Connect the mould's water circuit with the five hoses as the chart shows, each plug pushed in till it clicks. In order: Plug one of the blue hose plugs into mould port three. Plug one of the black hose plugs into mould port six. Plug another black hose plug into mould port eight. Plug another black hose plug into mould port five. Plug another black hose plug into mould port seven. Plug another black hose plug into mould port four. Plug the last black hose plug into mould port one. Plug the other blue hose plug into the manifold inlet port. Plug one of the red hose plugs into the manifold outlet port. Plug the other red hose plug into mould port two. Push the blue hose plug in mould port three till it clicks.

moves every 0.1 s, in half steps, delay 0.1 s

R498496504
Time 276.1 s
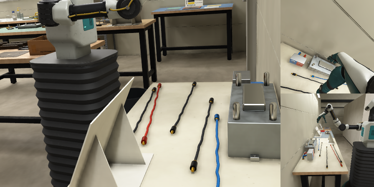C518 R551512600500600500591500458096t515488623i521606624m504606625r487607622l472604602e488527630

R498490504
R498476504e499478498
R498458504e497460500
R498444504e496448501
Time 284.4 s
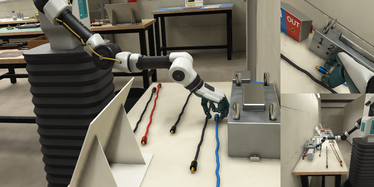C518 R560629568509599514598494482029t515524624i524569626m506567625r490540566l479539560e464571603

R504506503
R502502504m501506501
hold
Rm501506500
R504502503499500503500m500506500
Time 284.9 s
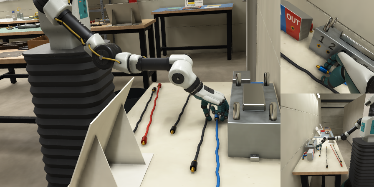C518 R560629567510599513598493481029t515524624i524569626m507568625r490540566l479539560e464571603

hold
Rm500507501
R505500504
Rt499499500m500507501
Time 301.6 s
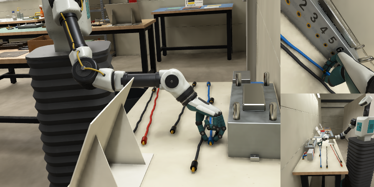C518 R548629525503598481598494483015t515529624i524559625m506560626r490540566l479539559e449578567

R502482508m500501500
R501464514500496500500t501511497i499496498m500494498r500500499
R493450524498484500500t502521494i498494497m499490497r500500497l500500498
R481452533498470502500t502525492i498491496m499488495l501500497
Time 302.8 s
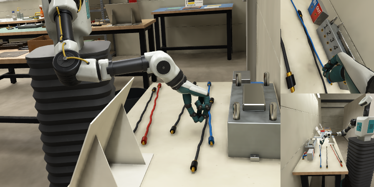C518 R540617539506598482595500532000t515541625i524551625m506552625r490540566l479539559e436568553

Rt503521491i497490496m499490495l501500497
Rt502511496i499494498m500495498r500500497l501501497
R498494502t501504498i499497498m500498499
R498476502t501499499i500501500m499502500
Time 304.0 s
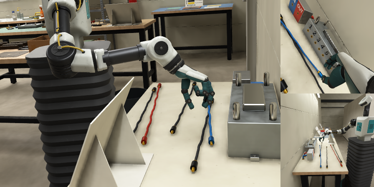C518 R540604533505598482600496507027t515525624i523568625m506568626r490540566l479540559e434560546

R500506484500524498500
R499504488500520498500
R498502490500516498500
R499500494498510498500
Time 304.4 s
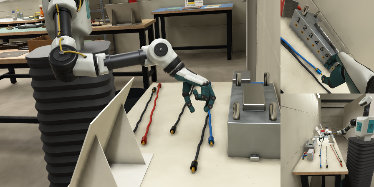C518 R540606529503598482599494487027t515525624i523568625m506568626r490540566l479540559e434564550

hold
hold
R500496502500500500500
hold
R508506500
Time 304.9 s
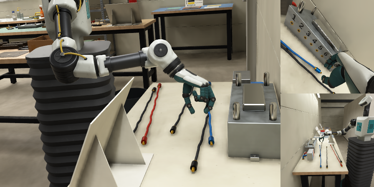C518 R540606528503598481599494484027t515525624i523568625m506568626r490540566l479540559e434565550

R523524495
R535546492
R541564491
R536570494500500500500
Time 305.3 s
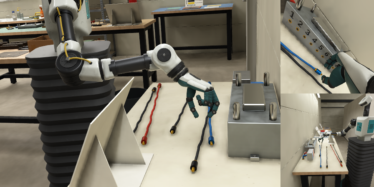C518 R545612526503598482599494484027t515525624i523568625m506568626r490540566l479540559e443572558

R520568498
R506556501
R498542502
R498526502
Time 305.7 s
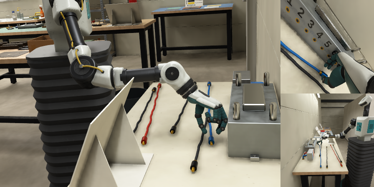C518 R549626526503598482599494484027t515525624i523568625m506568626r490540566l479540559e448577565

R498518502
R498510500
hold
R498500502
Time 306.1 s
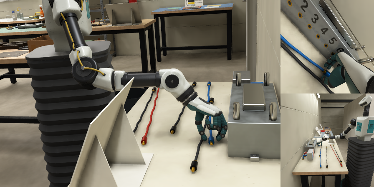C518 R549629526503598482599494484028t515525624i523568625m506568626r490540566l479540559e449577567

hold
hold
R498500500t500504500i500496500m500494499
R496500501
Rt500504500i500496500
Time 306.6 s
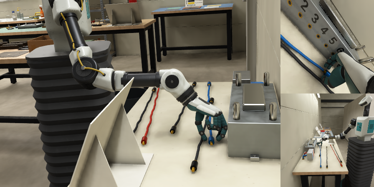C518 R548629526503598481599494484024t515526624i523566625m506565625r490540566l479540559e449577567

Rt500504500i500496500m500496500
Rt500504500i500496500m500496500
Rt500504500i500496500m500496500
Rt500501500i500495500m500501500
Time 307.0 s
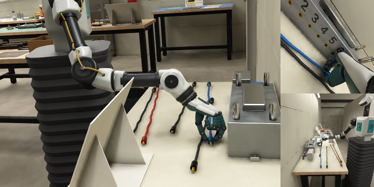C518 R548629526503598481599494484016t515529624i523561625m506560625r490540566l479540559e448577566

Rt500500499i500495500
R498500500i500495500
R498496502t500502500i500499500
R501482506t501511498i499497498m500495498r500500499l500500499
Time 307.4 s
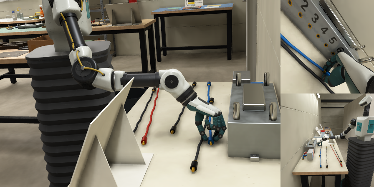C518 R548629525503598482599494484015t515528624i524557626m506562625r490540566l479540559e448577566

R503464512500498500500t502520494i498493496m500491496r500500497l500500497
R495450522500484500500t503525491i498489495m500489495
R481452533498470502500t502523492i498488496r500500497
R468462540499456504500r500500497l501501498
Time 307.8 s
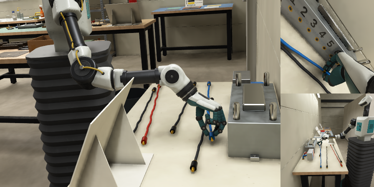C518 R548624527504598482599494488010t515533624i523557625m506560624r490540563l478540557e447576564

R463470543501450506500t502522492m499490496l501501498
R463476545501448506500t503523491i498488495m499489496r500500497l501501498
R470480548499448506500r500501497l500500498
R481486553497446507500
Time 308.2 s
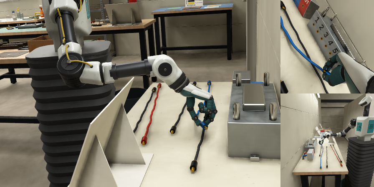C518 R541618536507598482597498524010t515533624i523556625m506559625r490540560l479541554e436568553

R492488557495446507500i498487495r500501497l500500498
R506490562495446507500
R513492565495446507500
R519494567493446506500t502524491m499489495r500501499l500501499
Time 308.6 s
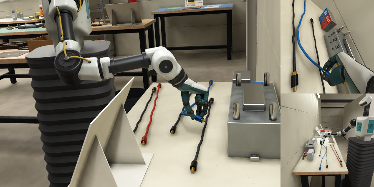C518 R540616547509598482582503557010t516533624i524556625m507559625r490541557l478541552e441570555

R524496568491448506500
R528496568491450504500
R529496563493450504500
R528498553492456502500
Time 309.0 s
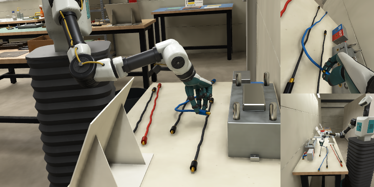C518 R545616560512597480557510582010t515533624i524556625m506559625r490542556l478542551e453576566

R528500541494462501500
R530502524496470501500
R533502509498476500500
R533502501498482498500
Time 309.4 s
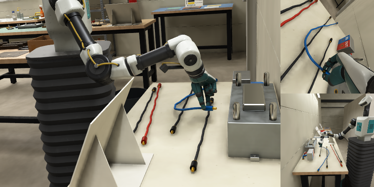C518 R551617567516597480537513592010t516533624i524556625m506559625r490542556l478542551e462576573

R528502498498486500500
R518498498500490500500
R504496501500496500500
hold
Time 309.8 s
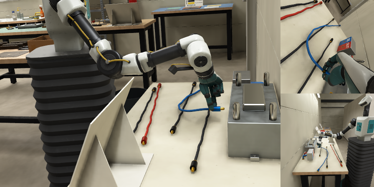C518 R557618566518597481526514596010t516533624i524556625m506559625r490542556l478542551e471573577

hold
hold
hold
R506502499499496496500
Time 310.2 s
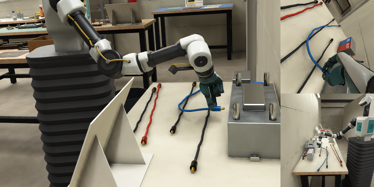C518 R557618566518596481527514595010t516533624i524556625m506559625r490542556l478542551e470573577

R513506495496492493500
R515506495
R514502497497496497500
R512498499500498498500
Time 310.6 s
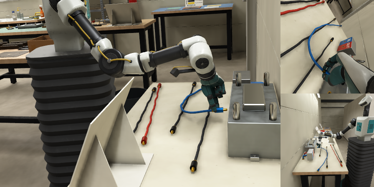C518 R560620565522596480524515596010t516533624i524556625m506559625r490542556l478542551e473572578

R510496500
R508496500
R508496500
R508494500
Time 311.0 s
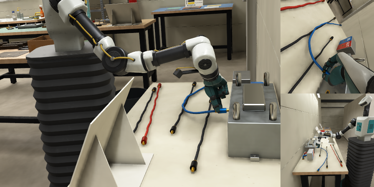C518 R562620565523595480523514596010t516533624i524556625m506559625r490542556l478542551e476570579

R504496499
hold
hold
R502494500
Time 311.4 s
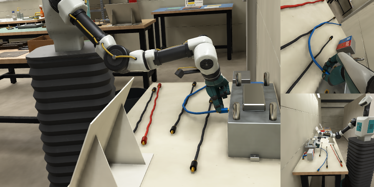C518 R563620564522595480523514596010t516533624i524557626m506558625r490542556l478542551e476570579

R504494499
hold
hold
R502496500
hold
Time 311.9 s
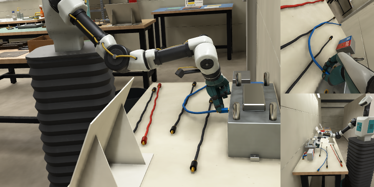C518 R563620564522596481523514596010t517533624i524557626m506558625r490542556l478542551e477569579

hold
R504496499497500495500
R506494499496500493500
R507492496498500490500
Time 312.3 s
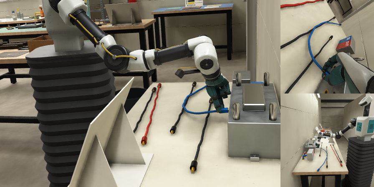C518 R563620564524595480523515596010t517533624i524557626m506558625r490542556l478542551e476570579

R509490496498500490500
R511490495498500492500
R512492497
R514490497
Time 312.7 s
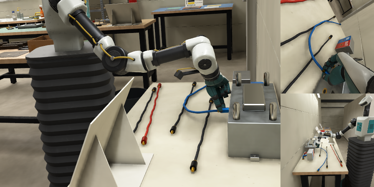C518 R564619564528594479524514596009t518533624i525557626m506558625r490542556l478542551e475571579

hold
hold
hold
R505494497
R502494500497500497500
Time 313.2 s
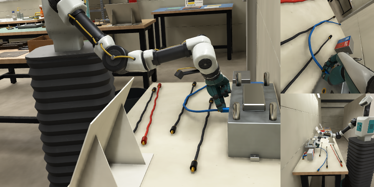C518 R564619564528594479523514596009t519534624i525557626m506558625r490542556l478542551e475570579

R498496500
R496496501
hold
hold
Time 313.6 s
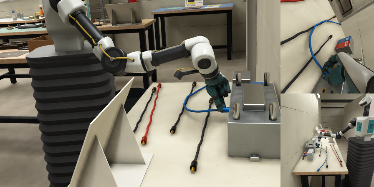C518 R564619564529593479523515596009t518534624i525557626m506558625r490542556l478542551e474572578

Rr499501500
Rt499516495i498492497m500494497r500500501l500499501
Rt498502499i499503499m500503499r500499503l501498505
Rt497492500i500511499m500510500r500498508
Rt497490500i500511499m500511500r500499505l501499507
Rt498489501i499510500m500509501
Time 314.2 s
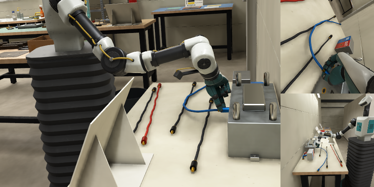C518 R564619564529593478524515596019t516531624i524564625m506565624r490541562l479539556e474572578

Rt499496501i499504501m500503501r500500502l500500504
Rt500499500i499500500r500500502
Rt500501500m500499500r500500502l500500502
Ri500499500r500500502
hold
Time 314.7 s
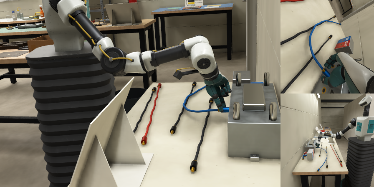C518 R564619564530593478524515596030t515524625i523569625m506570625r490541566l479539561e473572578

hold
R491476504500506500500
R481456506500516500500
R474446510500542502500l500500499
R472452512503572505500
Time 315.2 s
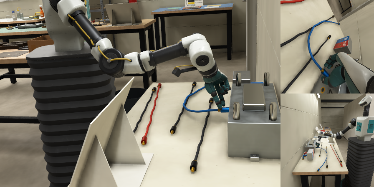C518 R563615564529593477528515595030t515524625i523569626m506570625r490541566l479539561e471573577

R478464511510596508500
R486476509516608509500
R493486504520612508500
R497492503522612505500
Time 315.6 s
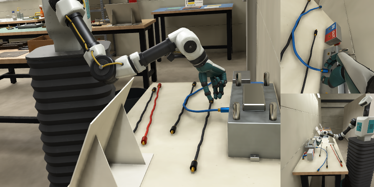C518 R557608566505596473581512557030t515524625i523569626m506570625r490541566l479539560e463580580

R498494498525612501500
R496494499526614496500
R497496497524614490500
R499500496520612487500
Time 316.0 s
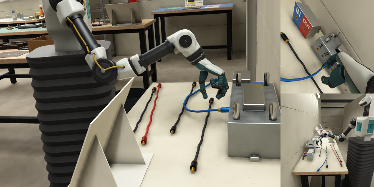C518 R557607566491599490600508494030t515524625i523569626m506570625r490541566l479539560e463582585

R501504496517612484500
R505504497516612480500
R508506498511612477500
R510508500505610478500
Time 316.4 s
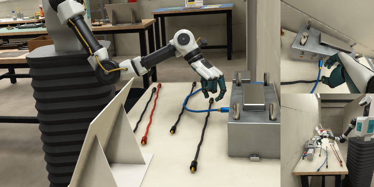C518 R558608565502600507568504427030t515524625i523569626m506570625r490541566l479539560e465585595

R511510502502604481500
R513514501498598484500
R516522500498584490500
R518528500497570497500
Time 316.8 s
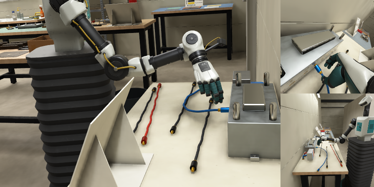C518 R561611564521598500496501400030t515524625i523569626m506570625r490541566l479539560e476580607

R512530499498544498500
R506532501498524500500
R500528500500508500500
R498518500
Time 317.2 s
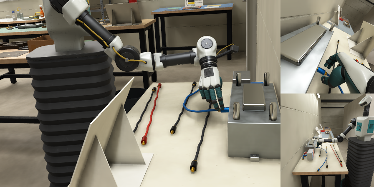C518 R564618564520598493469499405030t515524625i523569626m506570625r490541566l479539560e483575609

R496508501
hold
R498496502
hold
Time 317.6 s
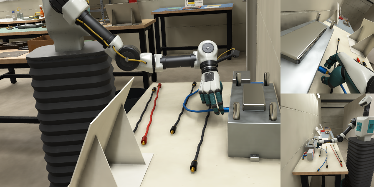C518 R564620564521598493469500405030t515524625i523569626m506570625r490541566l479539560e483575609

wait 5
R496494501t500506500i500495500m500495500
hold
Ri500494500m500495500
R498498502t500505500i500494500m500495500
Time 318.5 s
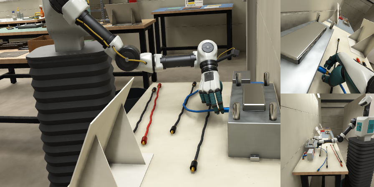C518 R563620564521598493469500405020t515529625i523564626m506565625r490541566l479539560e483575609

Rt500504500i500494500m500495500
R498496502t500500499i500494500m500495500
Rt500499500i500499500m500495500
Rm500495500
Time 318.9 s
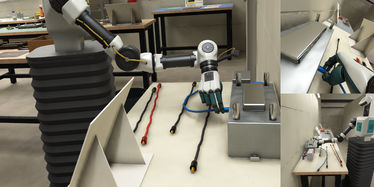C518 R563620564521598493469500405015t515529624i524561626m506559625r490541566l479539560e483575609

Ri500500499m500495500
Rt501506499i500495499m500498499
Rt502516495i499490497m499494496r500500498l500500498
Rt503526491i498486495m499490494r500500497
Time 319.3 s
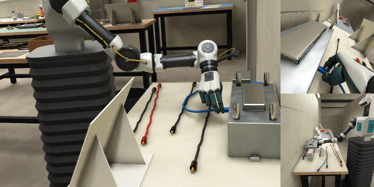C518 R563620564520598493469500405013t515530625i524560626m506557626r490541566l479539560e483575609

R498494502500496502500t503528489i497485494m499488493l501500497
R500490500502492508500i497484494r500500497
R502490498503490512500r500500497l501501497
R502490500r500500497
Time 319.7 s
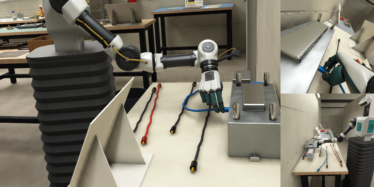C518 R563619563516599495473500404011t515532624i524559626m506556625r490540562l479539556e484574609

R507494503500496502500t503527489m499488494r500500497l500500498
R512494506500498500500r500500497l500500498
R517494504500498500500
R519492504r500501497l500501498
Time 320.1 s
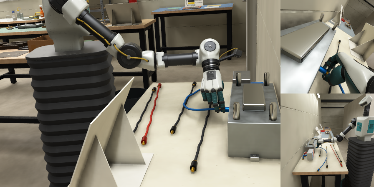C518 R564619563514599495474499404011t514532624i524560626m504556625r490540559l479540554e486572609

R521494503
R524494505502498498500
R526494504r499501499l500501499
R526494504
